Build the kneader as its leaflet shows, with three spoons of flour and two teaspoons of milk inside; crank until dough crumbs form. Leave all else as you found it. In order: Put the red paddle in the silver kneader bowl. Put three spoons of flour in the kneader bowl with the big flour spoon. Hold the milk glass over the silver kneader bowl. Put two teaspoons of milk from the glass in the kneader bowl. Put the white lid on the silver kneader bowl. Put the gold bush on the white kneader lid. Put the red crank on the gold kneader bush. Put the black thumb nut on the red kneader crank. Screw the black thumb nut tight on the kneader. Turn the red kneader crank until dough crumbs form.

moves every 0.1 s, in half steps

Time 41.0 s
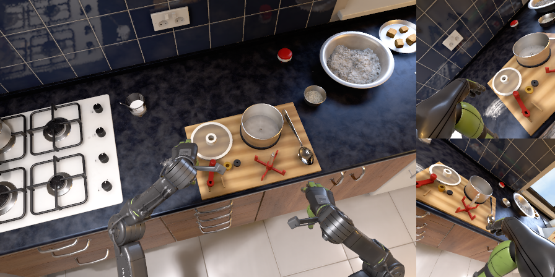C563 R565771325500600500497500600096t515488623i521606624m504606625r487607622l472604602e615776280 L475756357500600500503500400096t515512623i521394624m504394625r487393622l472396602e425760307

R498498497 L498498497
R498494497 L498494497
R499484498e500488500 L499484498e500488500
R499472498e502474499 L499472498e500474500
R496462498e502464499 L498462497e500464500
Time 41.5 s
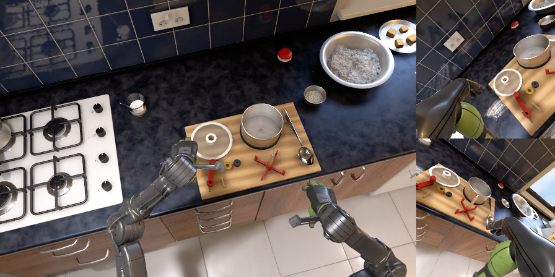C563 R565767325500600500497500600096t515488623i521606624m504606625r487607622l472604602e615773280 L475752357500600500503500400096t515512623i521394624m504394625r487393622l472396602e426757307

R498452497e497458502 L496454498e502458499
R498448497e496456505 L496448498e504454499
R496450498e498456501 L499450498e503454500
R497452500e500456500 L500454497e502454499
R499458498e502460499 L498460497e500460500
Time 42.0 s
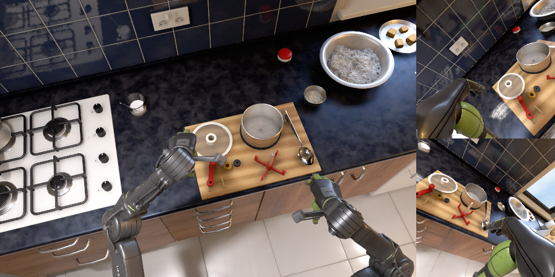C563 R565753326500600500497500600096t515488623i521606624m504606625r487607622l472604602e614760280 L475739357500600500503500400096t515512623i521394624m504394625r487393622l472396602e426744307

R498460497e502462499 L498460497e500462500
R498458497e500462500 L498458497e501460502
R498456497e500460500 L498456497e501460502
R499456498e502458499 L499456498e500458500
R499456498e502458499 L499456498e500458500
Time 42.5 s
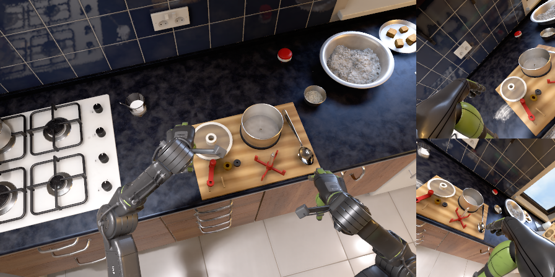C563 R565742325500600500497500600096t515488623i521606624m504606625r487607622l472604602e614749280 L475728357500600500503500400096t515512623i521394624m504394625r487393622l472396602e426733307

R498454497e500456500 L498454497e500456500
R498452497e500456500 L498454497e500456500
R498456497e500458500 L496456498e500458500
R498464497e503464498 L496464498e498466501
R498476497e504472495 L498476497e497476502
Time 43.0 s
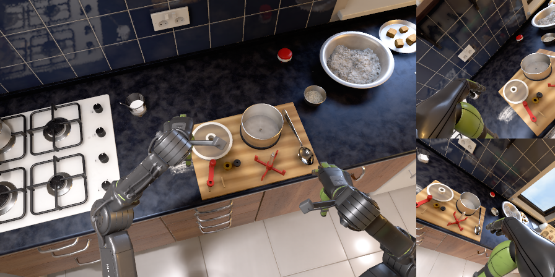C563 R565731325500600500497500600096t515488623i521606624m504606625r487607622l472604602e614738280 L475717357500600500503500400096t515512623i521394624m504394625r487393622l472396602e426721307

R498488497 L498488497
hold
R499496498
hold
hold
hold
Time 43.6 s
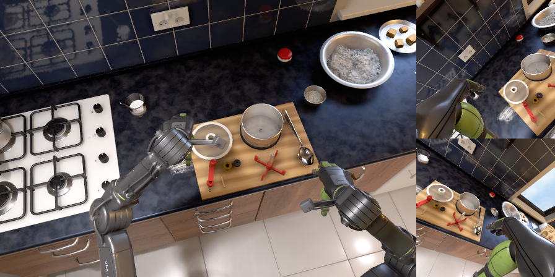C563 R565731325500600500497500600096t515488623i521606624m504606625r487607622l472604602e615736280 L475717357500600500503500400096t515512623i521394624m504394625r487393622l472396602e425720307

R495498496
R490500497500500503500
R485502496497500510500
R479504495495500513500e504500495
R475504493493500517500e505502494
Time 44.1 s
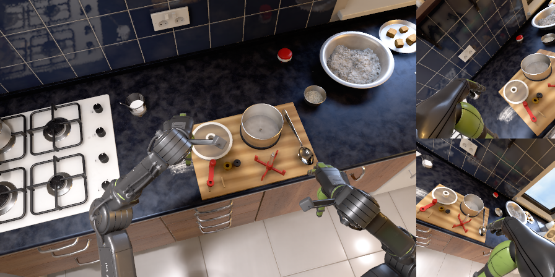C563 R561732325492600497497503600096t515488623i521606624m504606625r487607622l472604602e615736279 L475716357500600500503500400096t515512623i521394624m504394625r487393622l472396602e425720307

R469506490492500523500e504506495
R460508489488500528500e507510493
R455506488484502533500e507504490
R450504484481504538500e507506490
R447500477474506543500e509510489
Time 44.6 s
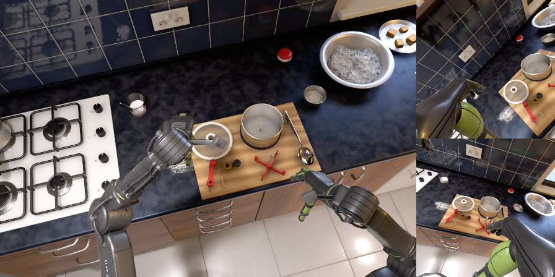C563 R548734322462591484496516599096t515488623i521606624m504606625r487607622l472604602e616738277 L475717357500600500503500400096t515512623i521394624m504394625r487393622l472396602e425720307

R443494475471508548500e507512490
R441488473464510553500e510512486
R442480470456512556500e510512486
R445468471449516559500e508510487
R449458473441518559500e512510482
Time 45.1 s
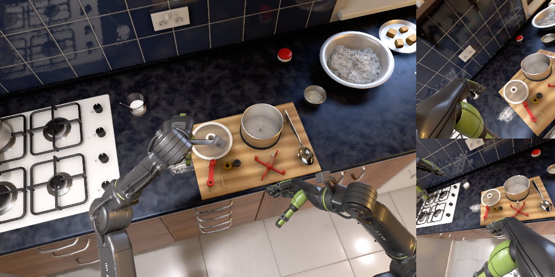C563 R531727314420547463490551586096t515488623i521606624m504606625r487607622l472604602e619741274 L475716357500600500503500400096t515512623i521394624m504394625r487393622l472396602e425720307

R455450478432520563500e510508480
R465438488423522565500e510510480
R477430499416524565500
R490426514407524566500
R505428531400522567500e512512479
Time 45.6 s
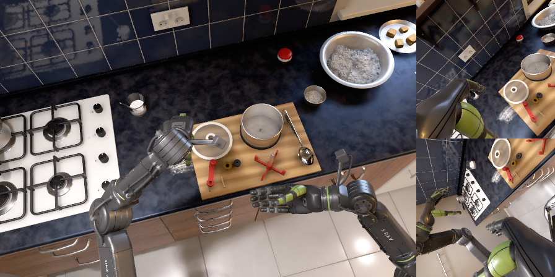C563 R525707315409464480459584534096t515488623i521606624m504606625r487607622l472604602e621744268 L475716357500600500503500400096t515512623i521394624m504394625r487393622l472396602e425720307

R522434548395520566500e513506476
R536446560392518565500e511506475
R546460568392514565500e511508475
R556476571396512565500e513504473
R560490570403510560500e511502475
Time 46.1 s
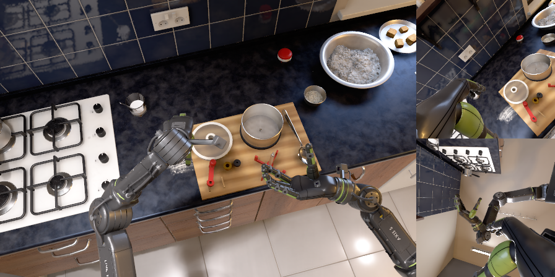C563 R539694336449431552414543472096t515488623i521606624m504606625r487607622l472604602e624745261 L475717357500600500503500400096t515512623i521394624m504394625r487393622l472396602e425720307

R561502567410506560500e509500479
R555508564415506561500e507498483
R546514561420506557500e504500492
R534516557425502554500e501500502
R519518550428500551500e497496512 Le502500499
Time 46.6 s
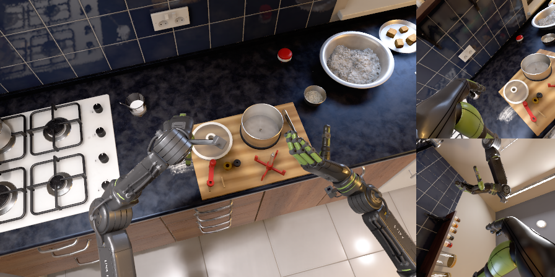C563 R554700355481471594410466471096t515488623i521606624m504606625r487607622l472604602e625745258 L475716357500600500503500400096t515512623i521394624m504394625r487393622l472396602e425720307

R504522544431500547500e494498519
R488532535431496542500
R477540526431494537500e491498526
R474552519426494534500e489498523
R473566510423494526500e491496521
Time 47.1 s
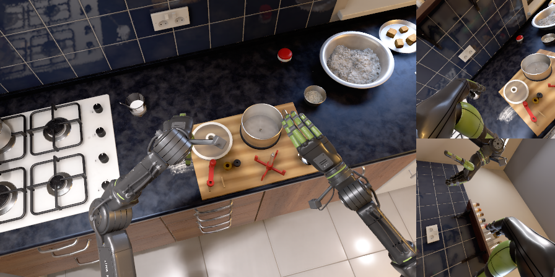C563 R550715364478531592432427508096t515488623i521606624m504606625r487607622l472604602e623744264 L475716357500600500503500400096t515512623i521394624m504394625r487393622l472396602e425720307

R484568502427500515500e493498517
R497568495433504506500
R509566489441508500500
R516562484448510496500
R519556479452512495500e495502511
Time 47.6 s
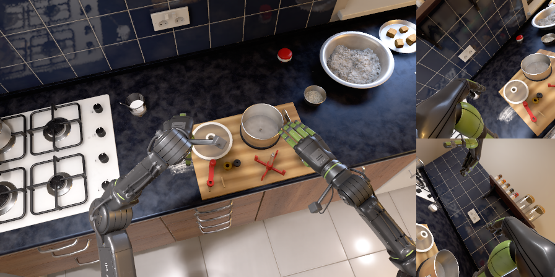C563 R552735361480576562438441552096t515488623i521606624m504606625r487607622l472604602e622743267 L475716357500600500503500400096t515512623i521394624m504394625r487393622l472396602e425720307

R520550476454512494500e495506511
R520546473457510494500e497504507
R519540469459510495500
R518536467463510492500
R517530466467508492500
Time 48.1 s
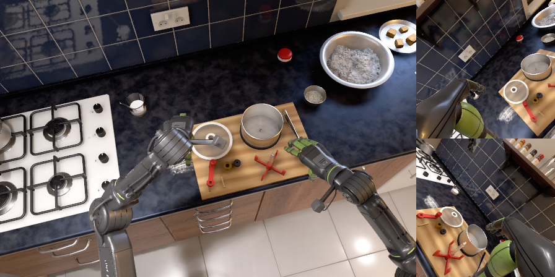C563 R558749352489595530442470576096t515488623i521606624m504606625r487607622l472604602e622743268 L475717357500600500503500400096t515512623i521394624m504394625r487393622l472396602e425720307

R516524467471506494500e497504507
R515520470474506494500
R513518473477506495500
R510512476479506495500
R508508477482504496500
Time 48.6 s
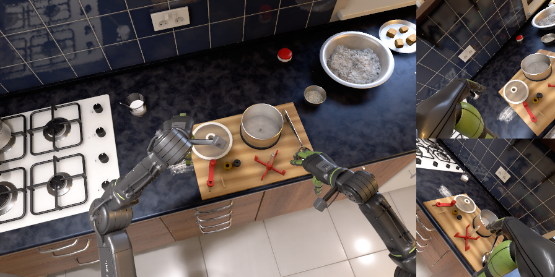C563 R562754344494600508446490584096t515488623i521606624m504606625r487607622l472604602e621743268 L475716357500600500503500400096t515512623i521394624m504394625r487393622l472396602e425720307

R506506481487504495500
R504504485490502497500
R500502490494500499500
R501500494
R499498496499500498500
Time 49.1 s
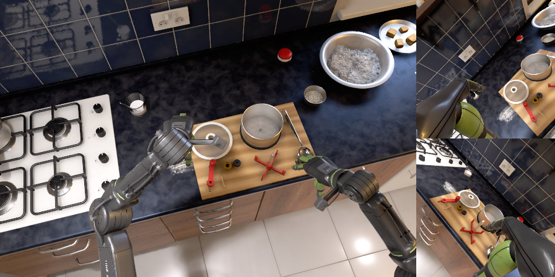C563 R564756341495600501447497585096t515488623i521606624m504606625r487607622l472604602e621743268 L475716357500600500503500400096t515512623i521394624m504394625r487393622l472396602e425720307

hold
hold
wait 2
R496496498
R495494496
hold
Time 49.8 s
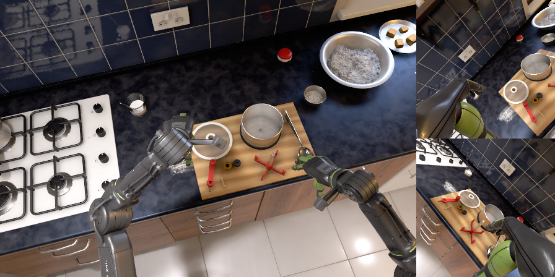C563 R563755341496600501447497585096t515488623i521606624m504606625r487607622l472604602e621743269 L475716357500600500503500400096t515512623i521394624m504394625r487393622l472396602e425720307

hold
hold
B501498500
B506492499
B513481497
B521470495
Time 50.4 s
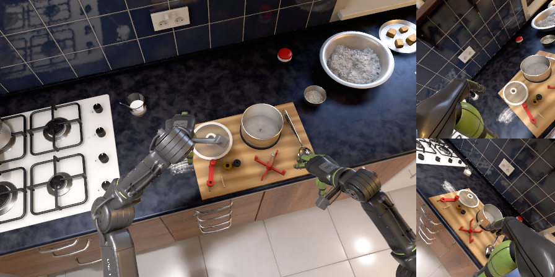C563 R566754342496600501447497585096t515488623i521606624m504606625r487607622l472604602e625743271 L477716358501600500502500400096t515512623i521394624m504394625r487393622l472396602e430720310

B527461494
B532454493
B534451492
B534450492
B533452492
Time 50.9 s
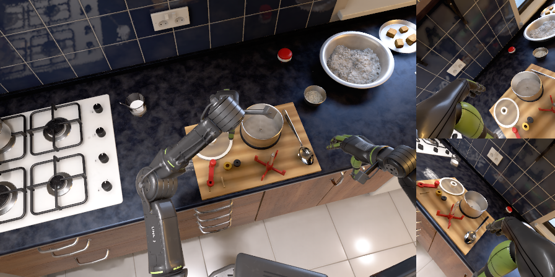C563 R596756360496600501450497586096t515488623i521606624m504606625r487607622l472604602e651743285 L508717378500600500499500400096t515512623i521394624m504394625r487393622l472396602e456720329

B530456493
B525463494
B519472496
B512483497
hold
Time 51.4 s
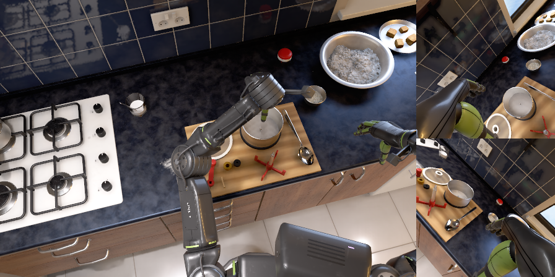C563 R617756370495600501451497587096t515488623i521606624m504606625r487607622l472604602e670742295 L529717391499600500497500400096t515512623i521394624m504394625r487393622l472396602e475720343

hold
hold
hold
hold
hold
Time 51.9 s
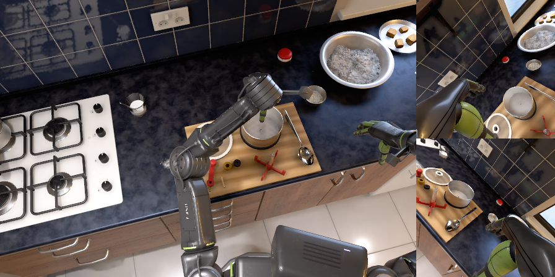C563 R615755369496600501451497587096t515488623i521606624m504606625r487607622l472604602e670743295 L528716390500600500497500400096t515512623i521394624m504394625r487393622l472396602e476720343

hold
hold
hold
hold
R446506500500506500500t500504501i500495501m500495500r500495500l500497502 L463522487502512499500e444516494
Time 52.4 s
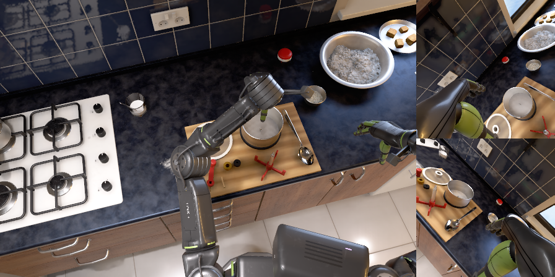C563 R616755370496600501451497587096t515488623i521606624m504606625r487607622l472604602e670743295 L528716390500600500497500400096t515512623i521394624m504394625r487393622l472396602e476720343

R396512503499510498500t500510501i500490501m500489500r500489500l500492504 L430548478502524499500e387530480
R370512507499512496500t500508502i500496501m500496500r500493500l500495503 L408560475502526499500e371530464
R371512509500512497500t500518502i500492501m500495500r500494500l500495502 L409558472502526499500e377528452
R378514508502512499500t500509500i500493500m500494500r500495500l501495502 L413556468500526500500e392538449
R385516508499514498500t500500499i500499500m500499500r500497500l500497501 L420554467500526500500
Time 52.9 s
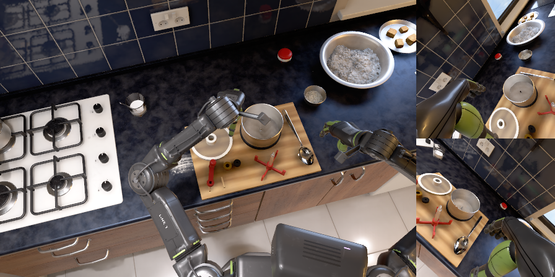C563 R584759373498600501461498592073t515506626i521593626m504596625r488595622l472596607e657741316 L506731384500600502474502403096t515512623i521394624m504394625r487393622l472396602e444728334

R386518505499512498500t500510499i500494500m500495500r500496500l500497502 L420554467499524498500
R384518507502512499500t500505499i500492499m500490500r500490500l500489502 L416552469499522498500
R381518506502512499500t500509499m500488500r500488500 L415554470499520498500
R386520505499512498500t500509500i500491500m500488500r500488500l500487501e399490558 L415554470499520498500
R404530503499510498500t500510500i500488500m500488500r500488500l500495500e414494542 L416554472499520496500
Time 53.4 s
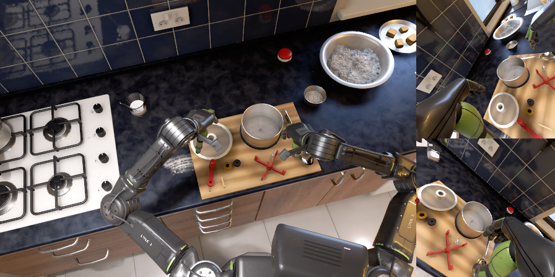C563 R552765376500600500473500596054t515514624i521583625m504583625r488582622l472582609e632738336 L483747377502600501454502411096t515512623i521394624m504394625r487393622l472396602e423743316

R427536501502508499500t500503500i500497500m500499500r500496500 L425550475499516496500
R463522500t501516497i500491499m500496499r500496500l500496500 L457530484499510498500
R493506497t500502500i500497500m500498500r500497500
R506500498t501515497i500489499m500493499r500497500 L504496499500500500500
Rt499494501i500499500m500496500 L504496499
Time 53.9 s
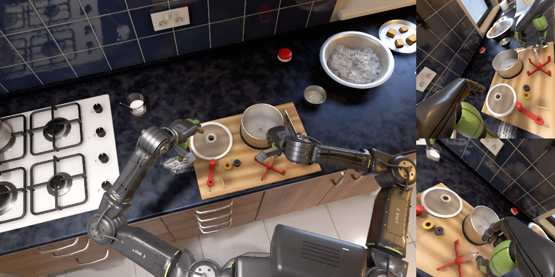C563 R542770376500600500476500597031t516527623i521571625m504575625r488573622l472576609e623739340 L473754374504600501447503415096t515512623i521394624m504394625r487393622l472396602e416747305

Ri500501500
hold
hold
L502496496
R506498498 L505496497
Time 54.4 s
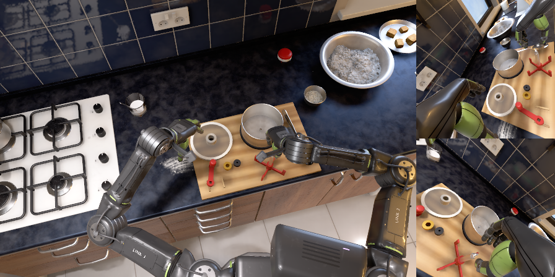C563 R542770376500600500476500597036t515521624i521572625m504572625r488573622l472575609e623739340 L472754374505600501447503415096t515512623i521394624m504394625r487393622l472396602e416747305

R506498498 L505496497
hold
hold
R503522493
R503544490
